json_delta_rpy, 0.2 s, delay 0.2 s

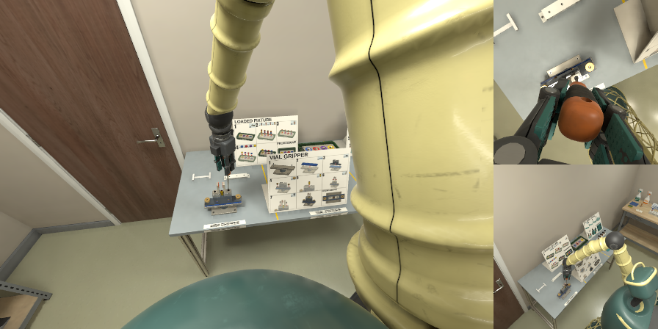R 623 -55 285, 1 0 -100, -77 -64 -1, 30. Camera 129 -20 751, 71 -18 -68, -24 -97 0

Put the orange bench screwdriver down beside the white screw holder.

{"arm": {"position": {"x": 0.9, "y": -1.9, "z": 22.9}, "rotation": {"roll": -0.2, "pitch": 0.1, "yaw": 5.3}, "grip": 0.19}}
